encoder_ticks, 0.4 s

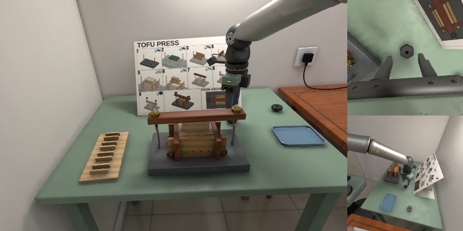R joints -4 36 22 85 -14 62 -26, 586 187 833, 0 0 -100, 82 -57 0, 54. Torso joints 356. Base. Camera -19 381 1156, 87 2 -50, -1 -100 -6
2001,2454,2297,3018,1889,2750,1747,54,356,0,0,2048

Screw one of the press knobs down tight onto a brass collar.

1999,2472,2290,3037,1882,2713,1751,54,356,0,0,2048
